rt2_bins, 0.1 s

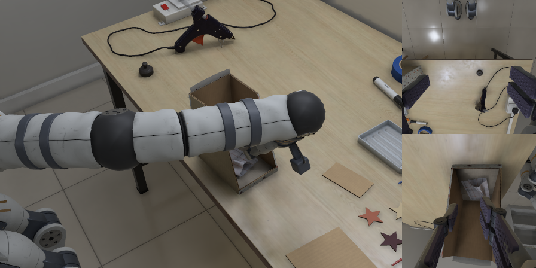R 516 -385 113, 8 63 -78, -99 1 -10, 38. L 339 59 380, 0 0 -100, 0 100 0, 120. Camera 131 -944 760, 32 67 -67, 86 -51 -10

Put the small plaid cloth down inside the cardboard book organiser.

0 129 118 139 115 125 126 174 128 128 128 128 128 128 0
